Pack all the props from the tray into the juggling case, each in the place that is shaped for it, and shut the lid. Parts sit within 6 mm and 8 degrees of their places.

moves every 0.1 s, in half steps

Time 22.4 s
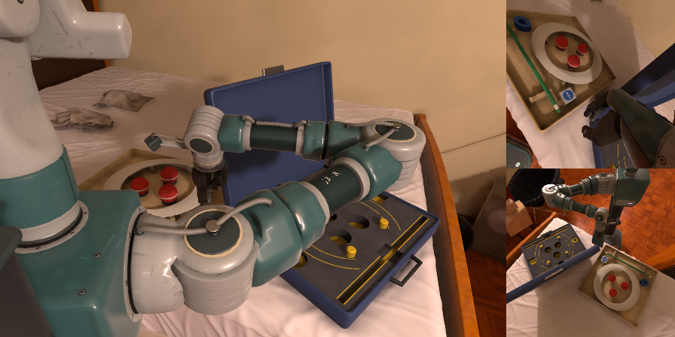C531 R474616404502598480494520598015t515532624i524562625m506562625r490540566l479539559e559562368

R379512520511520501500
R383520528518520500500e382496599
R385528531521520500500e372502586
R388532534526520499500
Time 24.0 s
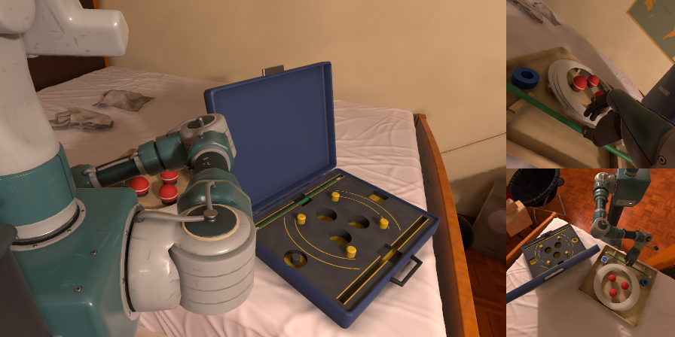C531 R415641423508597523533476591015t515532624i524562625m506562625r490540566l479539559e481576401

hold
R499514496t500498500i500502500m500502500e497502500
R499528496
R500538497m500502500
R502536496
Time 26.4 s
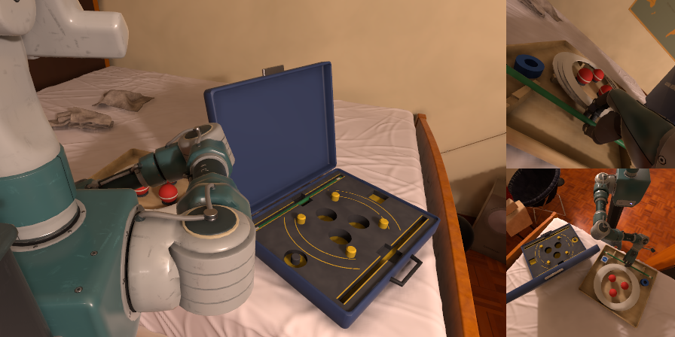C531 R416650422508597523533476591006t515536624i524557626m506558625r490540561l479539555e480581400

R524460488496498501500m500495498r500500497l500500498e532470507
R554464481490494501500e567468509
R585472471484490503500r500501497l500500498e599468506
R604476465480488504500e624470498
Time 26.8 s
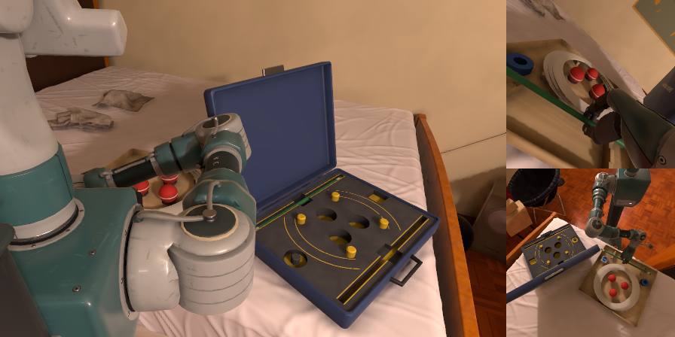C531 R425643418506598517529482594006t515535624i524557626m506557625r490540558l479540553e492575402

R611478462477488504500e642468489
R611480462474486503500r500501499l500501499e646472475
R610482463473486505500
R610484460471486506500
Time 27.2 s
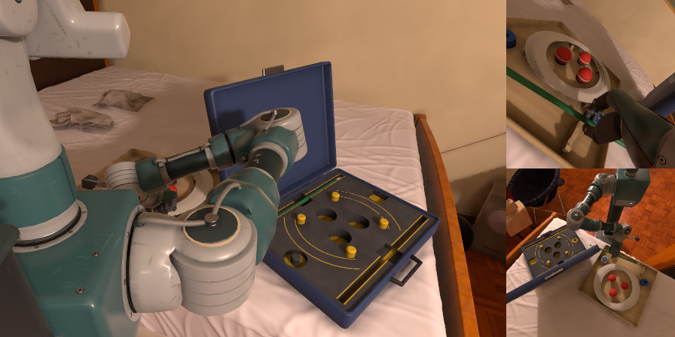C531 R448639410502600501521499598006t515535624i524557626m506557625r490542556l478541551e521569397

R610486460470484504500r499501499l500501499e646480425
R608488464470484504500e637478411
R608488470470482504500e630480397
R609490471471480503500
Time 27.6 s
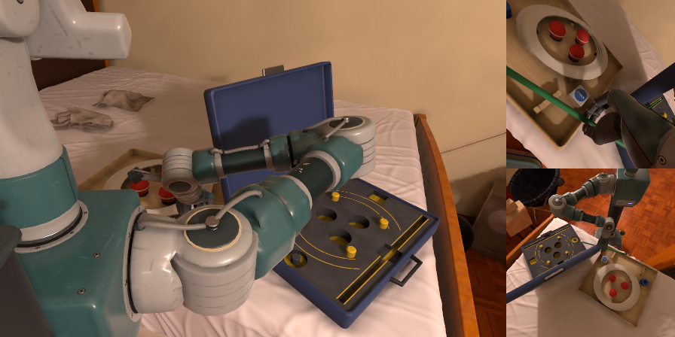C531 R470636402499598480509520598006t515535624i524557626m506557625r490542556l478542551e550565379

R609492474477478501500
R607490478484476500500
R610492481490474501500
R614494483496474498500
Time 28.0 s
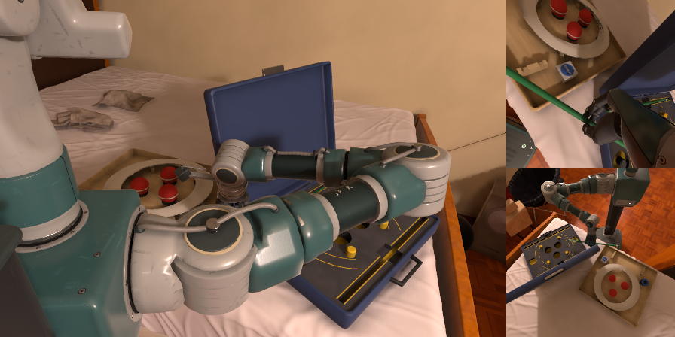C531 R493635397502595468493532594006t515535624i524557626m506557625r490542556l478542551e568566354

R616500486502474499500
R614502493507474499500
R615504498511474501500
R614502499513476503500
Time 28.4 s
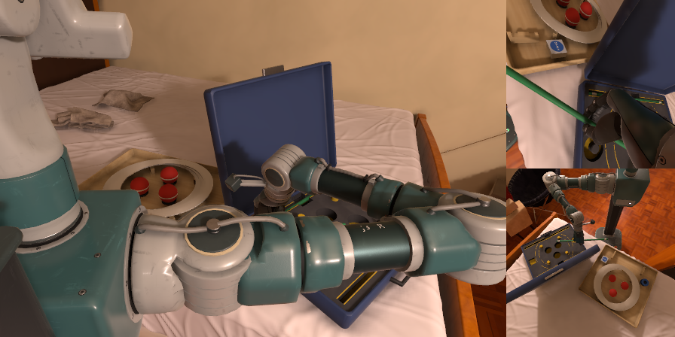C531 R517635396508596472476529593006t515536624i524557626m506557625r490542556l478542551e576571327

R612502497514476504500e503524385
R614500496515476506500e497526396
R615500495518476506500e491522408
R618502495518476506500e489516428
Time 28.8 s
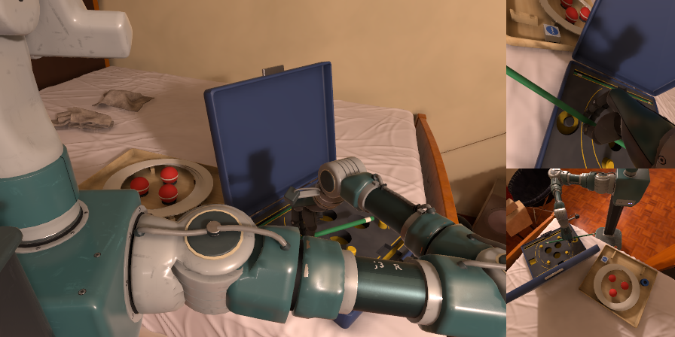C531 R541635395507598484460517590006t515536624i524557626m506557625r490542556l478542551e576575306

R620502496516478507500e489520446
R621502501516478507500e492522468
R619502502515478508500e496518493
R619502502515478508500e501516510
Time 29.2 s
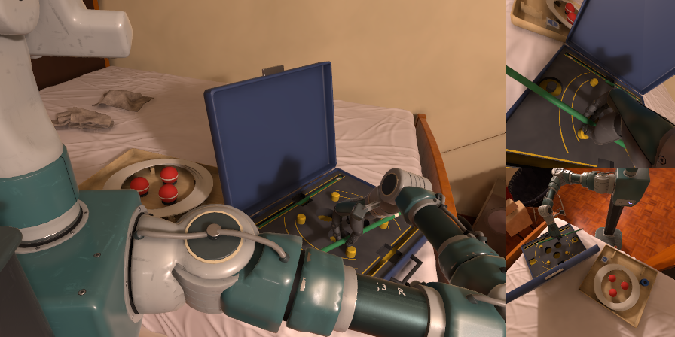C531 R565636396503600496446505584006t515536624i524557626m506557625r490542556l478542551e574579298

R616500502516478510500e504512523
R611502501515480508500e506510539
R594506500512484508500
R570508499508488506500
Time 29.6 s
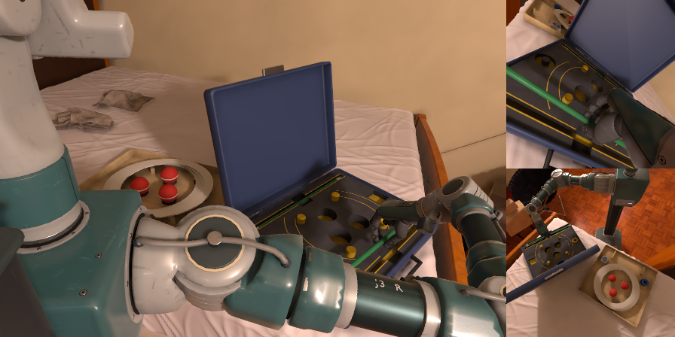C531 R587637396495600506435492576006t515536624i524557626m506557625r490542556l478542551e575581304

R541514497505492503500
R517518499
R503516497
hold
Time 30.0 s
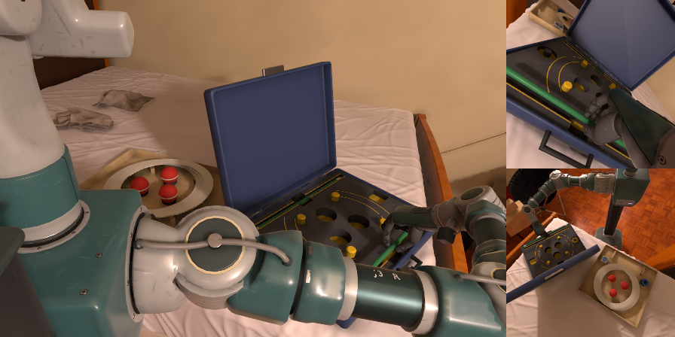C531 R593641396493599508433489573006t515536624i524557626m506557625r490542556l478542551e576581308

hold
R496500498
Rt500510497r500501500
R496504498
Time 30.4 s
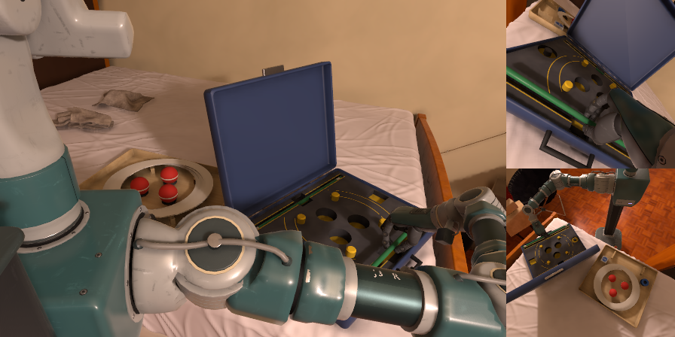C531 R593641396493599508433489573006t515536624i524557626m506557625r490543556l478542551e576581307

R493510501502502499500
R491518502
R493520501
R497518500
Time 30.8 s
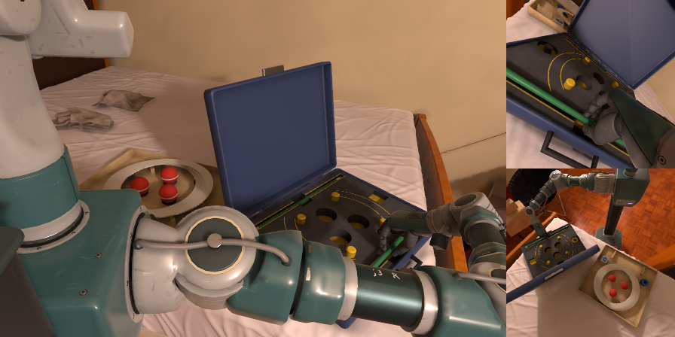C531 R592645397494599509433489574006t514536624i524557626m506557625r490543556l478542551e576581308

R497516500
R499512498
R502506499
R503502497
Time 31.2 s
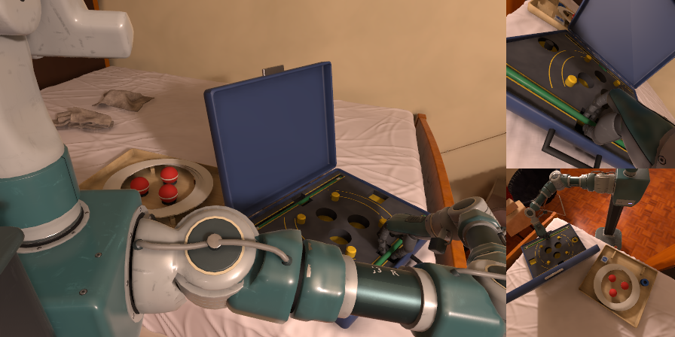C531 R593647397494599509433489574006t514536624i524557626m506557625r490543556l478542551e576581309

R499502498
R496502498
R496502498
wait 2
Rt500505499i499497499m500498499
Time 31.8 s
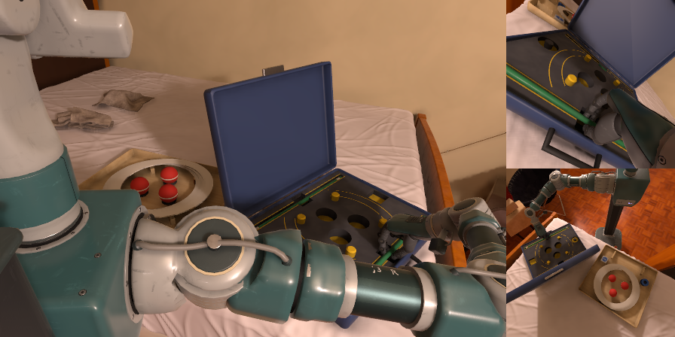C531 R593648397494599509434489574006t514536624i524557626m506557625r490543556l478542551e576581309

R496500498t500499500i500499500m500499500
R496496498i500501500m500501500
R499492498t500499500i500502500m500502500
R499480498t500499500i500503500m500503500
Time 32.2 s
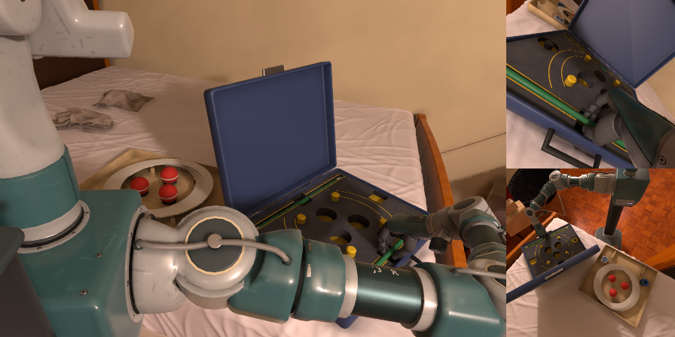C531 R593647397494599509433489574010t514533624i524558626m506559625r490543556l478542551e576581309

R497468500t500498500i500503500m500503500
R496456498
R496454498i500503500m500502500r500498502l500499502
R497468500r500499504l500499503
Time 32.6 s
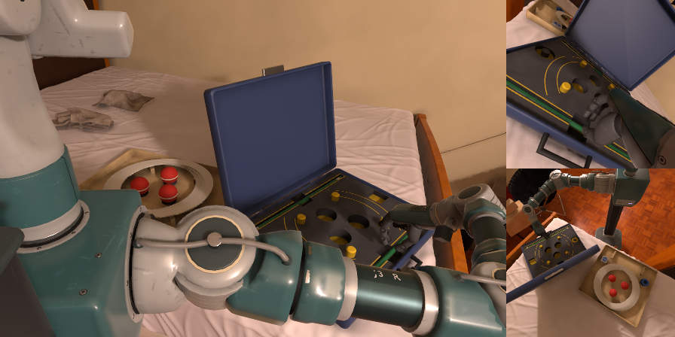C531 R593639397494599509433489574015t514532624i524562626m506562625r490542557l478541552e576580307

Rt501500500r500497504l501498506
Rr500499506l500499504
Rr500500504l500500502
Rr500500504l500500502
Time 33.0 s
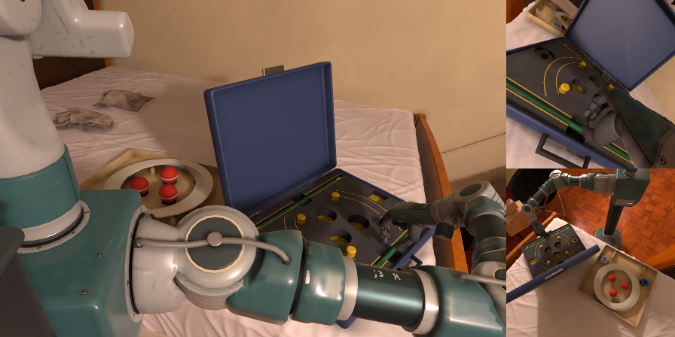C531 R593638397494599509433489574016t515532624i524563626m506562625r490541564l478540557e576580307

hold
R496498498r500500502
Rl501500501
R496498498r500500501l501500501
hold
Rl500500501
hold
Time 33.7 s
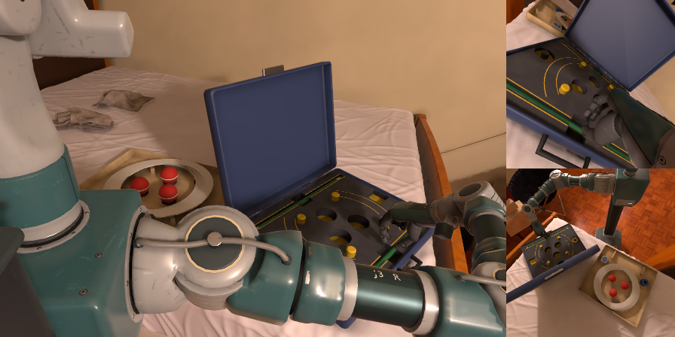C531 R592638397494599509433489574016t515532624i524563626m506562625r490540566l478540559e576580307

R487494500499502498500t500494500i500505500m500506500
R470486502497504497500t500489500i500510500m500511500
R441482505495506494500t500484500i500515500m500515500
R416482508491510492500t500483500i500517500m500517500
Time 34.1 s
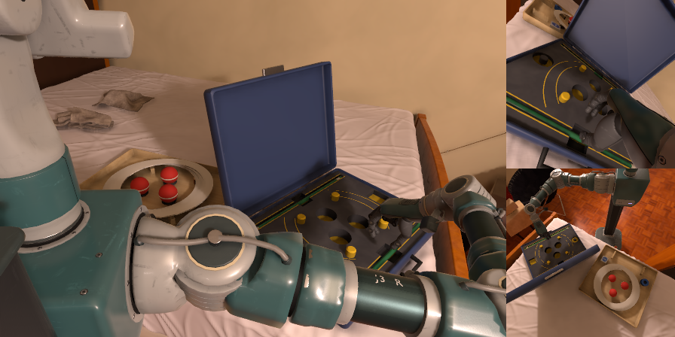C531 R585636398497600506436493576042t515518624i524576626m506576626r490540566l478540559e575580304

R397484508488514492500t500485500i499514500m500515500e497500481
R387484506488516492500
R385486502486518493500
R383484501485520492500m500501500
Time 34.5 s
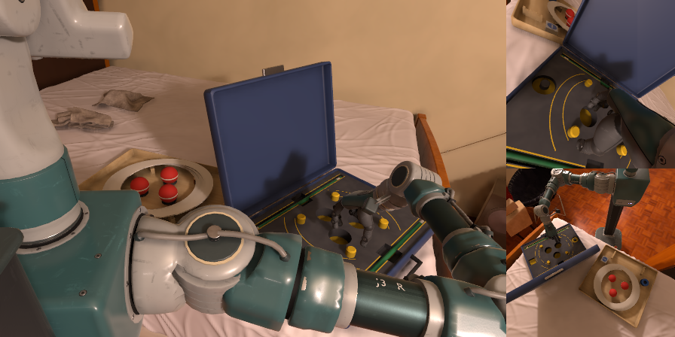C531 R563633399503600496445505583066t515506624i523587626m506588626r490540566l478540559e575578301

R383486501486522493500
R383488501486524493500e506486529
R384490498485526494500e508488540
R385486497485528494500e506488557
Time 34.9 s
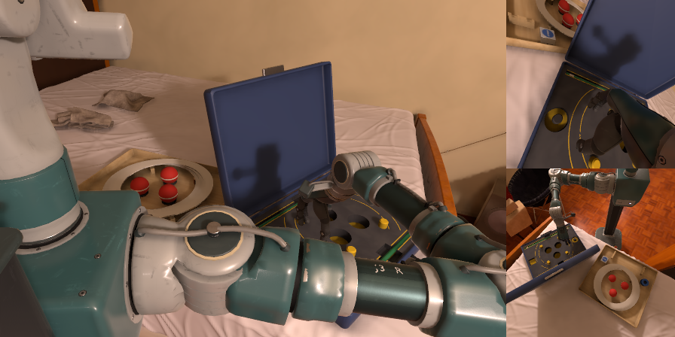C531 R540631399507599485460516590066t515506624i523587626m506588626r490540566l478540559e576575307

R387486496486528496500
R388486497487530497500
R388490497487530497500
R387492498489532499500
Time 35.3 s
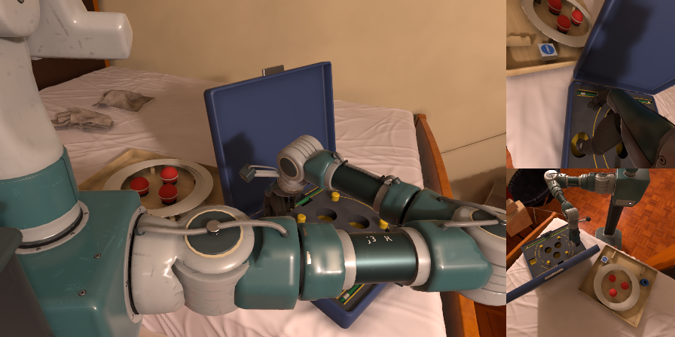C531 R517628398505597475480525595066t515506624i523587626m506588626r490540566l478540559e577571323

R388494500490534501500
R389492501493534501500e468474621
R390494506496534501500e456470625
R390496511500536500500e443470628
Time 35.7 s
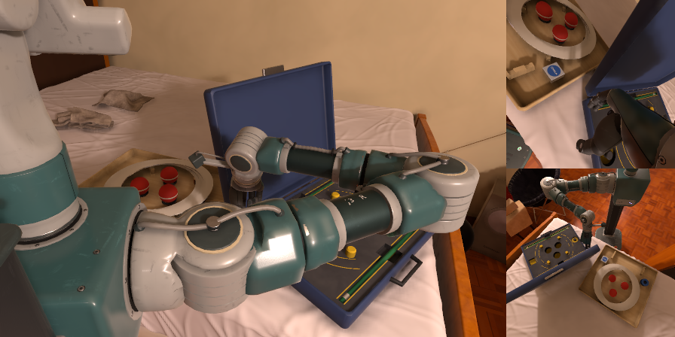C531 R495627399498596471502529596066t515506624i523587626m506588626r490540566l478540559e571566349

R389504520504536499500e429478630
R391510529509534498500e415486626
R397516539516530497500e402494616
R407522551523526494500
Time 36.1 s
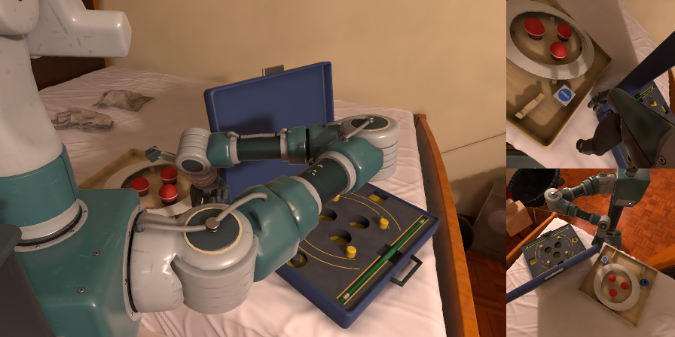C531 R473630407495598479525521595066t515506624i523587626m506588626r490540566l478540559e553562375

R422532557528520493500
R438538560528514493500
R459542550523508494500
R475540536517504496500
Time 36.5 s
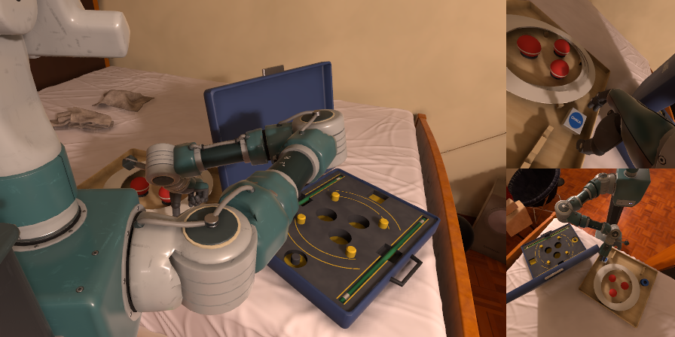C531 R462638419499600496534504594066t515506624i523587626m506588626r490540566l478540559e535566390

R490534519510502497500e477514514
R495526507506500498500
R497516500
hold
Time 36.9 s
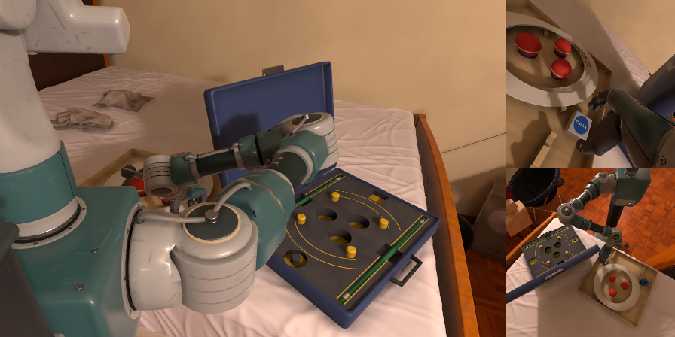C531 R461643421500600500534500594066t515506624i523587626m506588626r490540566l478540559e532569392

hold
hold
R497510497500498500500
R497524497500494500500
R499532496
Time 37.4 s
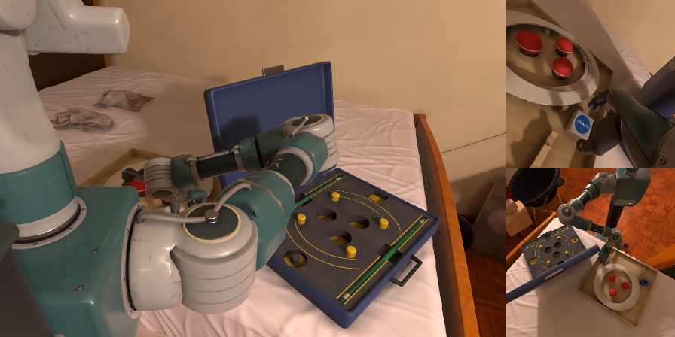C531 R461645421500600500532500595066t515506624i523587626m506588626r490540566l478540559e532570392

R500530497
R499524498
R497520497
hold
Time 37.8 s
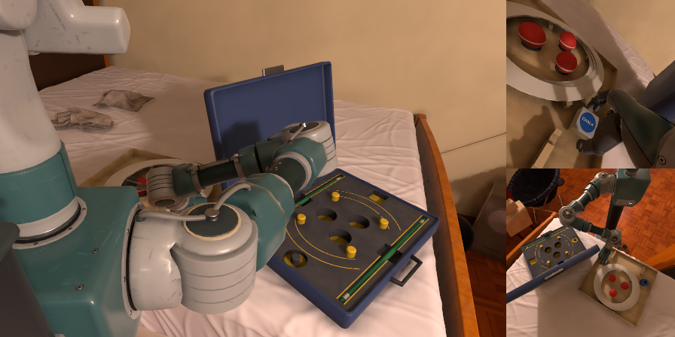C531 R461650421500600500531500595066t515506624i523587626m506588626r490540566l478540559e532574392

hold
hold
Rt500503500i500499500m500497500
Rt500506500i500497500m500495500
Rm500495500
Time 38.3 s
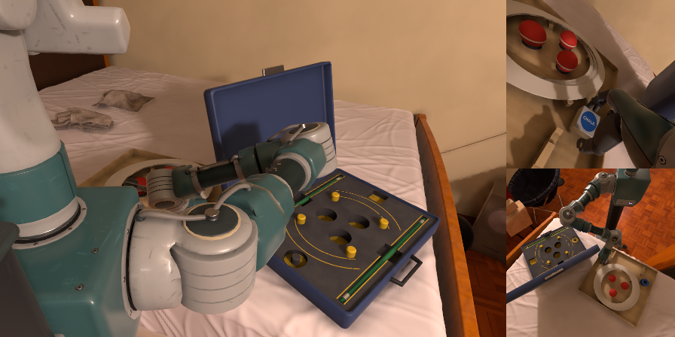C531 R461651420500600500531500595061t515509624i523585626m506585626r490540566l478540559e531574392

Rt500505500i500497500m500495500
Rt500504500i500496500m500495500
Rt500504500m500495500
Rt500504500i500496500m500494500
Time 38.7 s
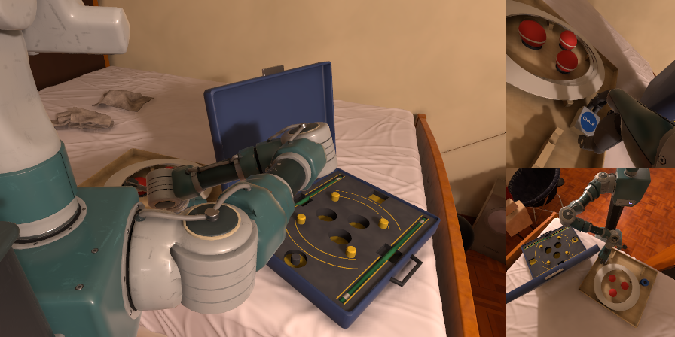C531 R461651420500600500531500595050t515514624i523581626m506579626r490540566l478540559e531574392

R499500498t500504500i501495500m500494500
Rt500499500i501495500m500500499
Ri500494499
Rt500503499i500498499m500497499
